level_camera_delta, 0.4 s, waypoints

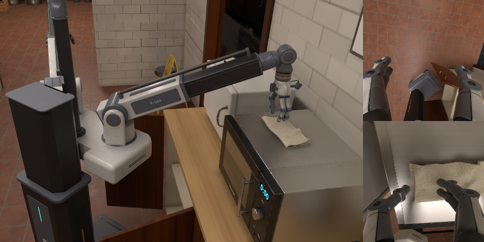R 411 668 1225, 3 100 -6, 26 -6 -96, 54, tips 0 -36 146, 12 35 146, -12 35 147. L -692 672 2020, -6 98 19, 96 0 28, 126, tips 0 74 145, 12 -73 147, -12 -73 146. Camera 1896, 2 50 86, 100 -4 0

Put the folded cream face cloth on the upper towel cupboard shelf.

R499518499501500500499t500501499i500500500m500500499 L500500500
